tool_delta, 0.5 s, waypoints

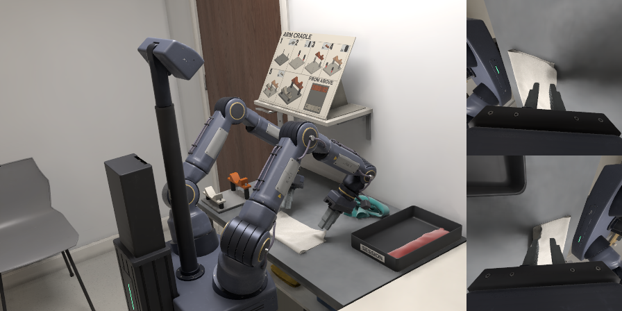R 216 859 1531, -60 79 -9, -63 -54 -56, 22. L 102 866 1722, -25 82 -52, 76 50 42, 20. Base. Camera 913, -4 35 93, 99 11 0

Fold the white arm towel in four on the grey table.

R488515489504514471505 L504494486483477511505 B500500500
